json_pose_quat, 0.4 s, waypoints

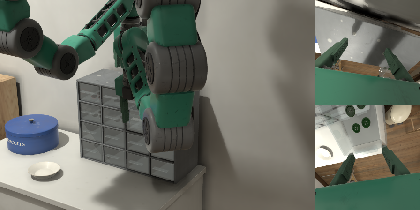R 267 11 30, 11 0 -99, 0 -100 0, 74. L 514 195 115, 0 0 -100, 0 -100 0, 104. Camera -944 -776 614, 81 48 -34, 51 -86 0
{"right": {"position": [0.267, 0.011, 0.030], "rotation": [0.002, -0.999, 0.002, -0.053], "gripper": 0.074}, "left": {"position": [0.514, 0.195, 0.115], "rotation": [0.000, -1.000, 0.000, 0.000], "gripper": 0.104}}

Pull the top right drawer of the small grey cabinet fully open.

{"right": {"position": [0.229, 0.011, 0.090]}}
